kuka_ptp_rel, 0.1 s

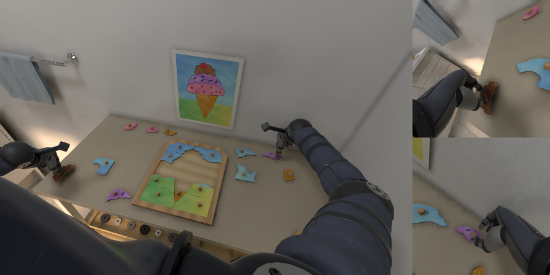R joints 59 36 -69 53 56 -42 21, 711 -337 49, -1 0 -100, 100 0 0, 11, tips 15 28 124, 15 66 125, 7 44 74, -10 40 66, -22 39 59. L joints -26 58 1 117 16 -66 73, 387 455 32, 0 0 -100, -77 -64 0, 0, tips 15 -37 125, 16 -59 126, 7 -45 63, -10 -43 56, -22 -42 51. Torso joints 756. Base. Camera 62 -170 656, 71 16 -68, 25 -97 4

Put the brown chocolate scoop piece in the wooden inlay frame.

R: GRIP(11.1)
L: PTP_REL {A1 -0.28, A2 0.36, A3 0.56, A4 0.52, A5 0.47, A6 -0.39, A7 -0.01}
L: GRIP(0.0)
